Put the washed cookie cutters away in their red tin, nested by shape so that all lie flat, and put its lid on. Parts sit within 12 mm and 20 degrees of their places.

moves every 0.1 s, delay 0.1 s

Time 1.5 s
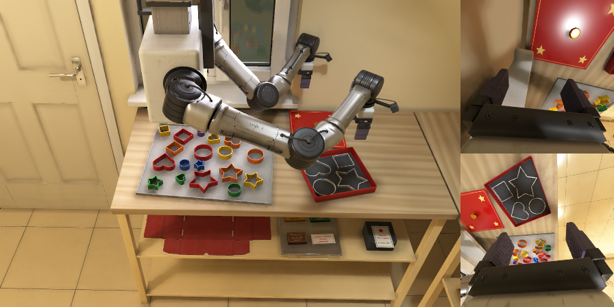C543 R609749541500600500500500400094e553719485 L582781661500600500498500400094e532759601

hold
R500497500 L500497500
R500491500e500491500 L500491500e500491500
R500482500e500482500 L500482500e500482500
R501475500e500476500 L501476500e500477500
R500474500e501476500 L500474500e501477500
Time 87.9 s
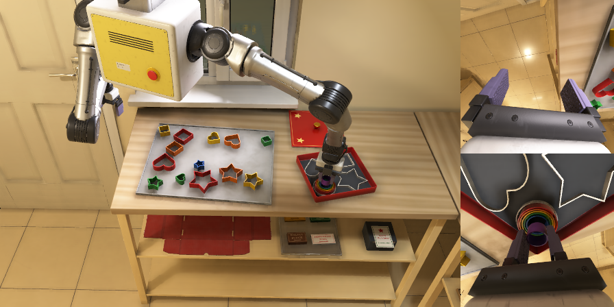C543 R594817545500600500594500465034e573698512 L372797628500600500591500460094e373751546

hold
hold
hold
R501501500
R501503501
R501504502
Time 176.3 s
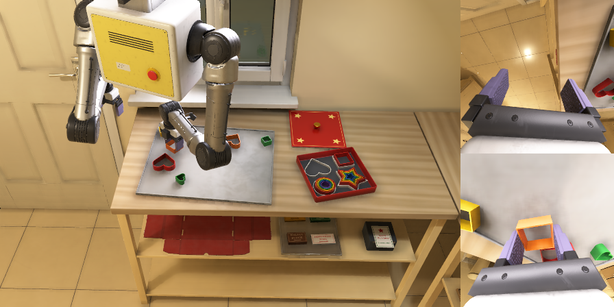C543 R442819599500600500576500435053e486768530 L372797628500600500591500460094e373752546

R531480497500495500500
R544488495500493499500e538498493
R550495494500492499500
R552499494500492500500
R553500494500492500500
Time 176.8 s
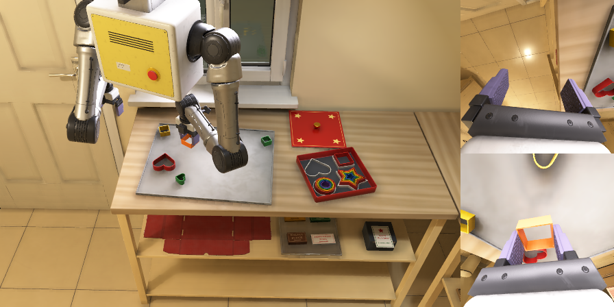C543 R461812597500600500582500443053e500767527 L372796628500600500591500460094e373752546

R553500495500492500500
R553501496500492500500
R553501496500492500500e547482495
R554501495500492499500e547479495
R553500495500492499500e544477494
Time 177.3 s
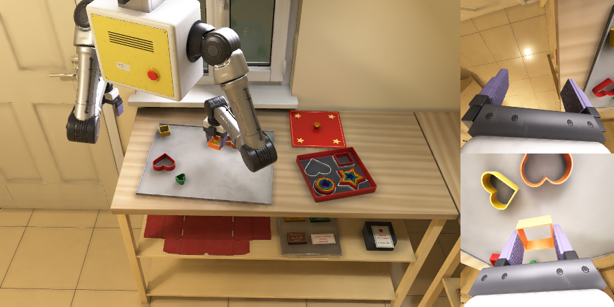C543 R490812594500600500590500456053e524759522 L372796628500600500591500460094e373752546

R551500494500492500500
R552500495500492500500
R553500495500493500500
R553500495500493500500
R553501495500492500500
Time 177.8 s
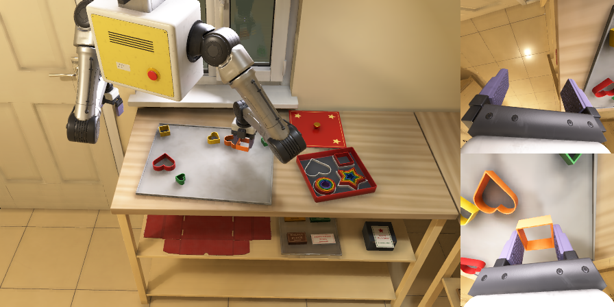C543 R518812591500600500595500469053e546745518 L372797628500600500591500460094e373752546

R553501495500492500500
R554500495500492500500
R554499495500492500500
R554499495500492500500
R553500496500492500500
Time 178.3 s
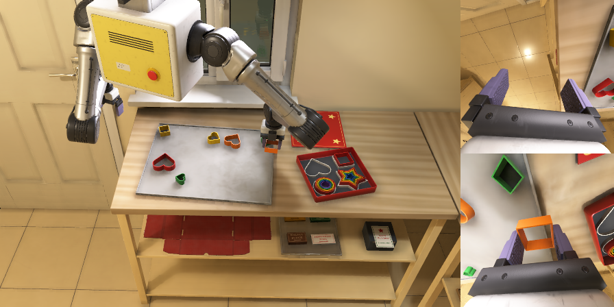C543 R547812588500600500599500484053e562729518 L372797628500600500591500460094e373752546

R552500497500492499500
R552500496500492499500
R552500495500492500500
R552500494500492500500
R553499495500492500500
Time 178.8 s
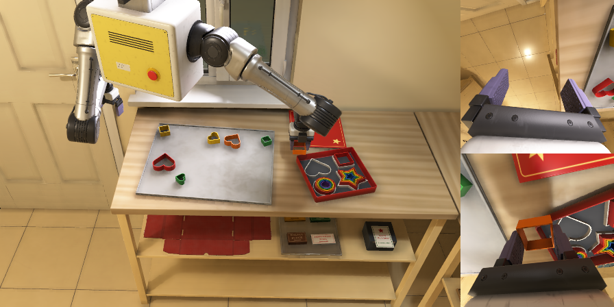C543 R575812586500600500600500499053e570718520 L372797628500600500591500460094e373752546

R552499496500492500500
R552499497500492499500
R549499496500493499500
R546500494500493500500
R542502495500493500500
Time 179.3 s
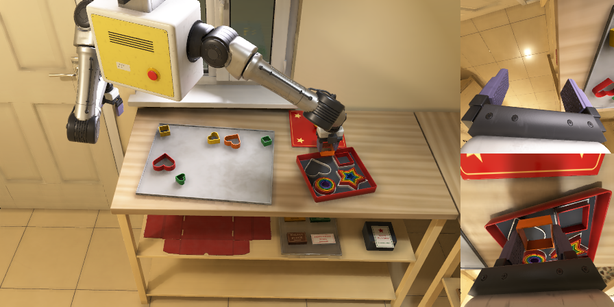C543 R602812584500600500599500513053e573716524 L372796628500600500591500460094e373752546

R536503497500494499500
R528506497500496499500
R521508497500497500500
R513509498499498500500
R507509499499498499500
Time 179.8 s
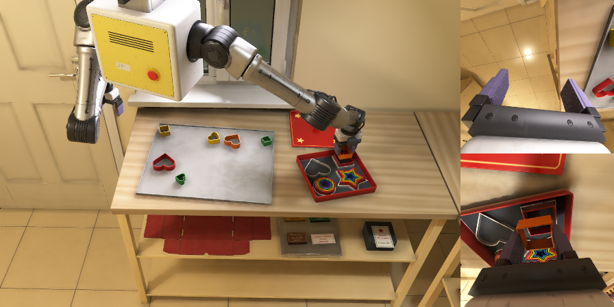C543 R618814582499600500598501522053e572721531 L372797628500600500591500460094e373752546

R503507500
R501505500
R500502500
R500502500
hold
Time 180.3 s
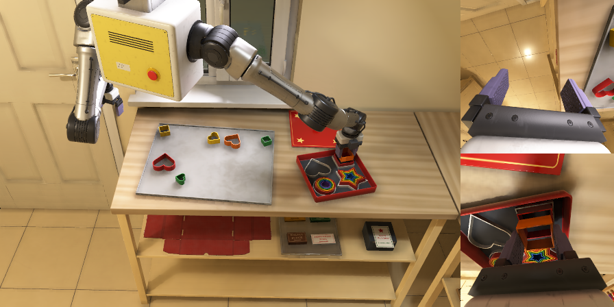C543 R619817582500600500597500523053e571724534 L372797628500600500591500460094e373752546

hold
hold
hold
R500502501
R500504502
R499506502
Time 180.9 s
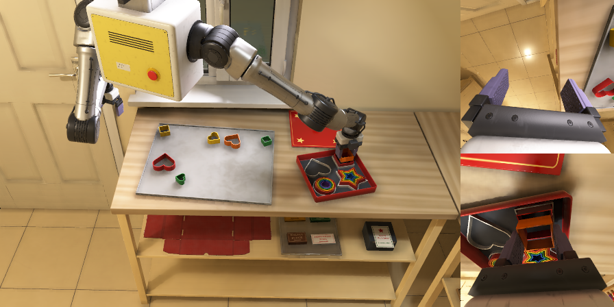C543 R619818582500600500597500523053e571725534 L372797628500600500591500460094e373752546

R499506500
R500505499
R501504500
R500504501
R500505500
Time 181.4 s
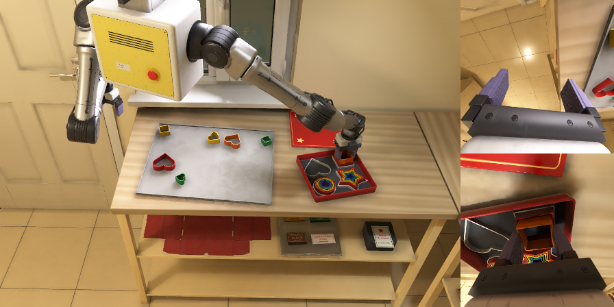C543 R619821582500600500597500523053e570727536 L372797628500600500591500460094e373752546

R500506500
R500505500
R500504500
hold
R500501500
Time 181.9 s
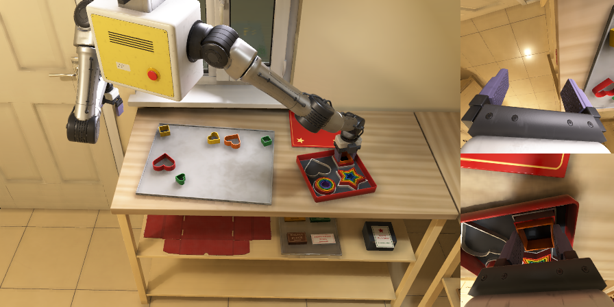C543 R619823582500600500597500523053e569729538 L372797628500600500591500460094e373752546

hold
hold
hold
R500500500500500500510
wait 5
R500498500
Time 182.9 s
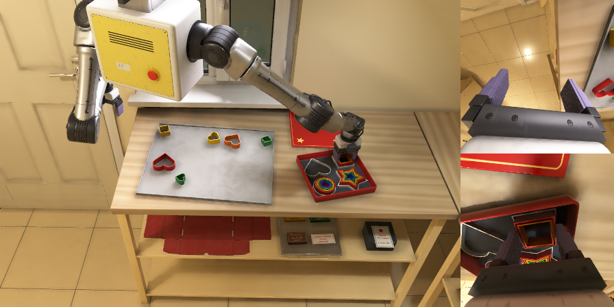C543 R619823582500600500597500523063e569729538 L372797628500600500591500460094e373752546

R500493500
R499487499
R497480500
R489479502
R475484506501500501500
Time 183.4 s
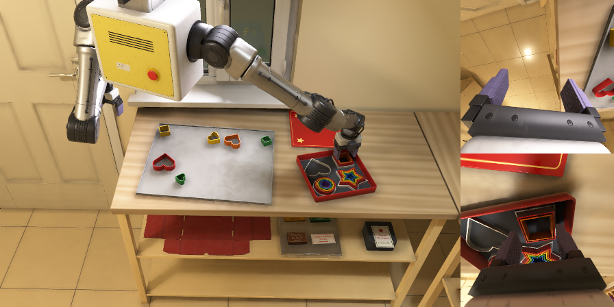C543 R618818582501600500597500523063e571725534 L372797628500600500591500460094e373752546

R461492509
R453498511
R451500511
R450501512500499500500
R449501512500499500497
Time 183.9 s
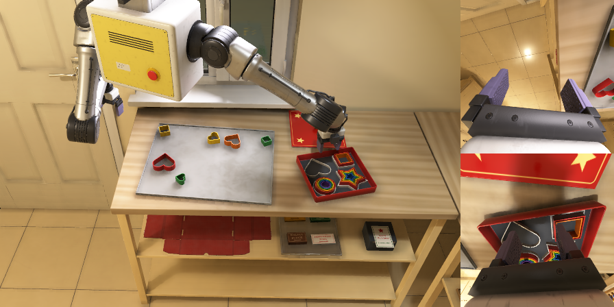C543 R599814587500600500597500523063e572719526 L372797628500600500591500460094e373752546

R449500512
R449500511
R450500512
R450501512500500501497
R450501513
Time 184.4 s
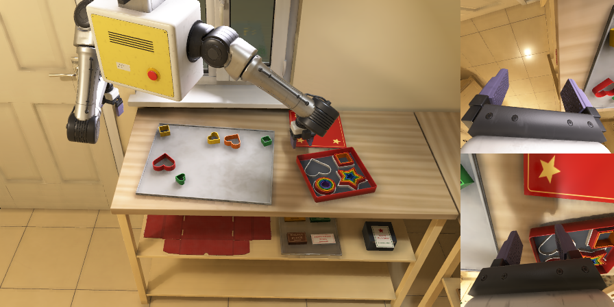C543 R572814593501600500597499524060e569722524 L372797628500600500591500460094e373752546

R450501513500499500500
R450500514500499500500
R449500513
R448499513
R448500512
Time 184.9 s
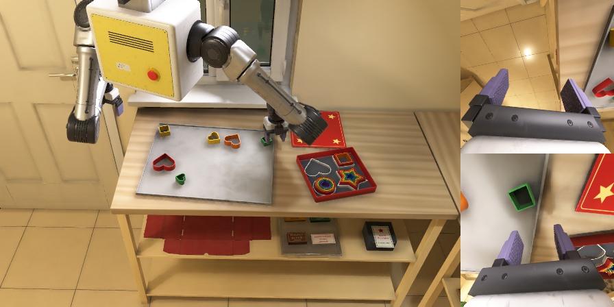C543 R545814600500600500597500525057e562734527 L372797628500600500591500460094e373752546

R449500513
R451500513500499500500
R451500513
R450500513
R450501512
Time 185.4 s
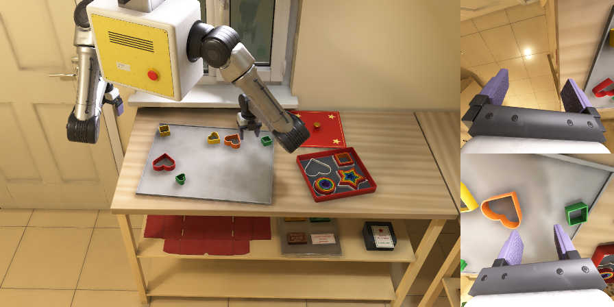C543 R518814607500600500597500525057e550749534 L372797628500600500591500460094e373752546

R451501512
R451500512
R450500513
R448500513500499500500
R448499513
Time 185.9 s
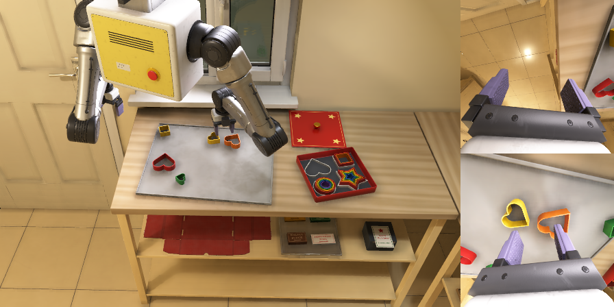C543 R491814614500600500597500525057e533762544 L372797628500600500591500460094e373752546

R448499512
R448500512
R448500512
R449499513
R449499513
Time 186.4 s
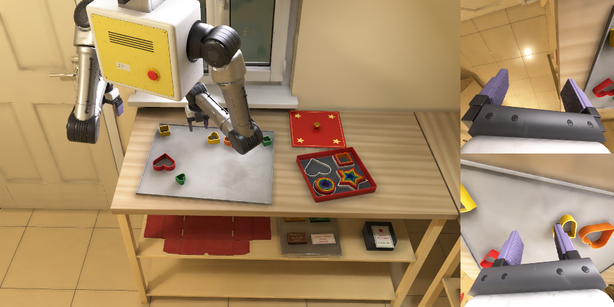C543 R463814620500600500597500526057e512769555 L372797628500600500591500460094e373752546

R451500513500499501500
R454500512
R460500510
R465502508
R471504506500500500500e479497514
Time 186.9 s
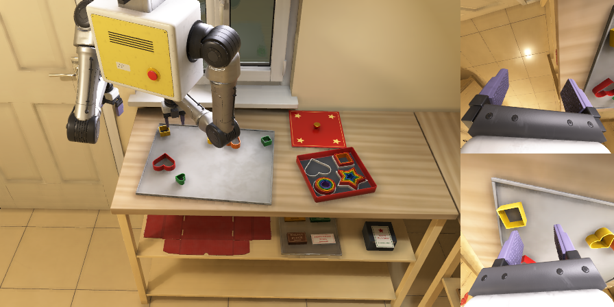C543 R438814627500600500596500527057e492771565 L372796628500600500591500460094e373752546

R477506504
R484508503
R490508501
R495507501
R499506501
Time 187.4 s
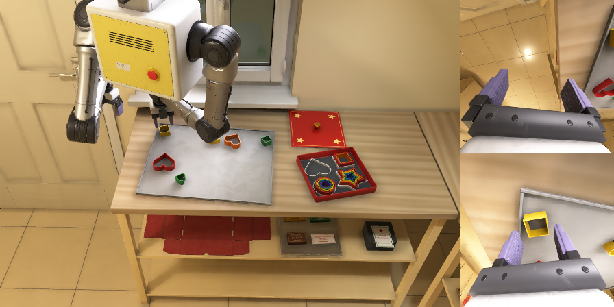C543 R427817629500600500596500527057e484770570 L372797628500600500591500460094e373752546

R500504500
R500502500
hold
hold
R501503499
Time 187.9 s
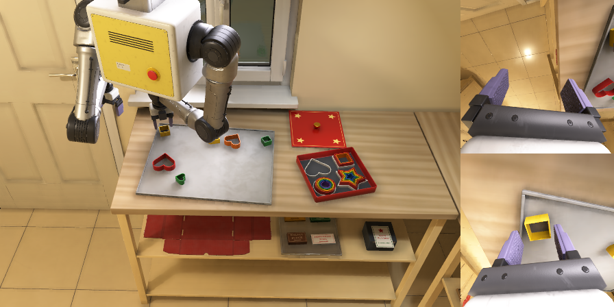C543 R427819629500600500596500527057e483770570 L372797628500600500591500460094e373752546

R502506498
R502508497
R501509497
R501509498
R501508500
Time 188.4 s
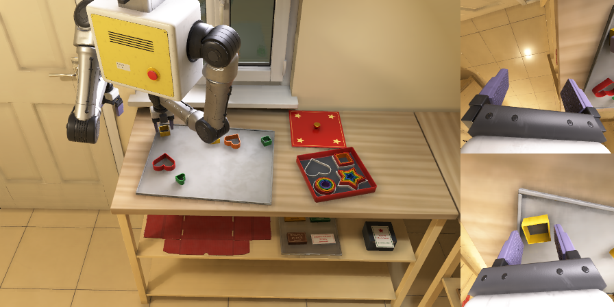C543 R427823628500600500596500527057e484770569 L372797628500600500591500460094e373752546

R501506501
R500504501
hold
R500501499
R500501499500500500497
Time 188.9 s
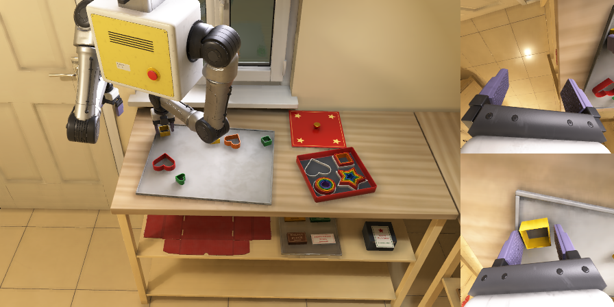C543 R428825628500600500596500527057e484770569 L372797628500600500591500460094e373752546

hold
R500500500
hold
hold
R500500500500500500497
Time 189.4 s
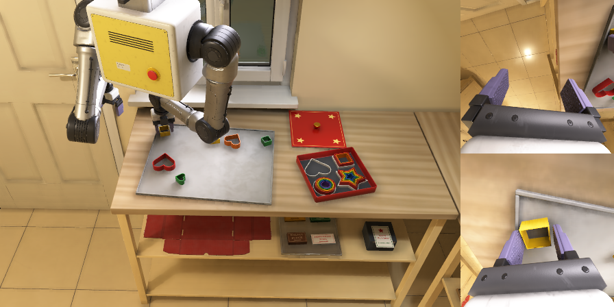C543 R428825628500600500596500527054e484770569 L372797628500600500591500460094e373752546

hold
R500500500500500500497
hold
R500500500500500500497
hold
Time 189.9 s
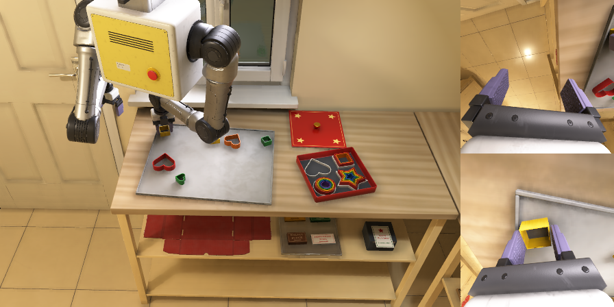C543 R428825628500600500596500527045e484770569 L372797628500600500591500460094e373752546

R500500500500500500497
hold
R500500500500500500497
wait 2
R500495500
R500488499
R500481499
R503476499
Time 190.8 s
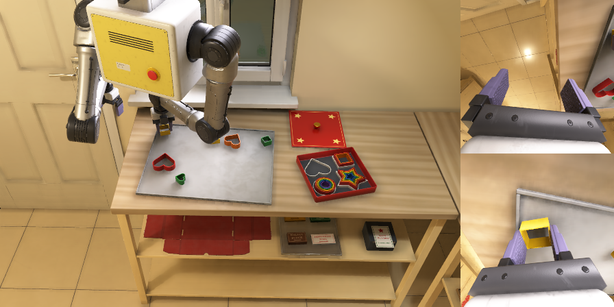C543 R428823628500600500596500527044e484770569 L372797628500600500591500460094e373752546

R515476497
R529479493
R542488489
R548495489
R551498489
